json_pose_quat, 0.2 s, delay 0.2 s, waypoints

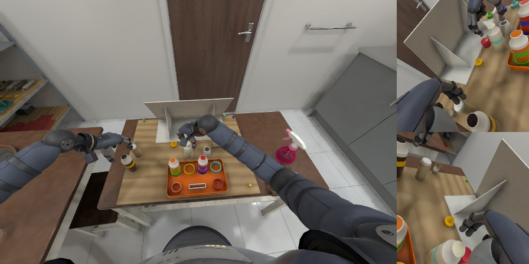R 534 8 135, 0 0 -100, 77 64 0, 65, tips 15 7 124, 24 87 125, 6 87 125, -10 40 66, -21 39 59. L 481 295 161, -1 1 -100, -76 65 1, 66, tips 15 -7 124, 24 -87 125, 6 -87 125, -10 -40 66, -22 -39 59. Base. Camera 127 -7 701, 63 -6 -77, -9 -100 0
{"right": {"position": [0.534, 0.008, 0.135], "rotation": [0.001, 0.422, 0.907, 0.000], "gripper": 0.065, "thumb": [0.015, 0.007, 0.124], "index": [0.024, 0.087, 0.125], "middle": [0.006, 0.087, 0.125], "ring": [-0.010, 0.040, 0.066], "little": [-0.021, 0.039, 0.059]}, "left": {"position": [0.481, 0.295, 0.161], "rotation": [0.001, 0.421, -0.907, -0.005], "gripper": 0.066, "thumb": [0.015, -0.007, 0.124], "index": [0.024, -0.087, 0.125], "middle": [0.006, -0.087, 0.125], "ring": [-0.010, -0.040, 0.066], "little": [-0.022, -0.039, 0.059]}, "base": [0.000, 0.000, 0.000]}

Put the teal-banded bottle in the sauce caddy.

{"right": {"position": [0.533, 0.008, 0.095], "rotation": [0.001, 0.422, 0.906, 0.000], "index": [0.024, 0.086, 0.125], "little": [-0.021, 0.040, 0.058]}, "left": {"gripper": 0.065, "thumb": [0.015, -0.008, 0.124], "index": [0.024, -0.088, 0.125], "middle": [0.006, -0.087, 0.126], "ring": [-0.010, -0.040, 0.065], "little": [-0.021, -0.039, 0.059]}, "base": [0.000, 0.000, 0.001]}
